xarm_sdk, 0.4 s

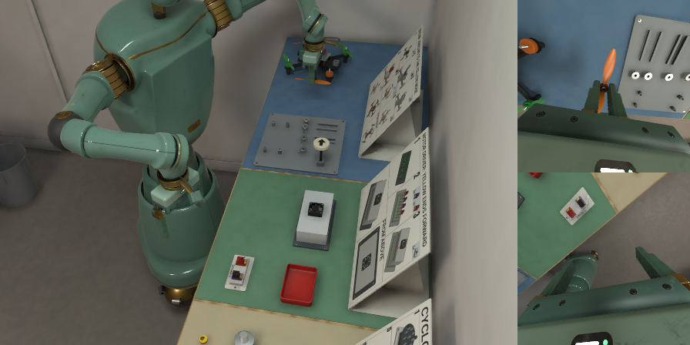R 539 -435 1067, 0 0 -100, 0 -100 0, 110. L 402 351 974, 0 -1 -100, 32 -95 1, 15. Base. Camera 1234 -983 2006, -46 56 -68, 80 60 -4
right.set_servo_cartesian([539.1, -434.7, 1066.6, -179.9, 0.1, 0.0])
right.set_gripper_position(850)
left.set_servo_cartesian([401.9, 351.4, 974.3, 179.6, 0.1, 18.4])
left.set_gripper_position(118)
base.move(0.0, 0.0, 0.0)

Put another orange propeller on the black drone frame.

right.set_servo_cartesian([539.2, -434.8, 1066.5, -180.0, 0.0, 0.0])
left.set_servo_cartesian([391.6, 406.7, 977.5, 180.0, 0.2, 35.7])
left.set_gripper_position(73)
base.move(0.1, -0.1, 0.0)
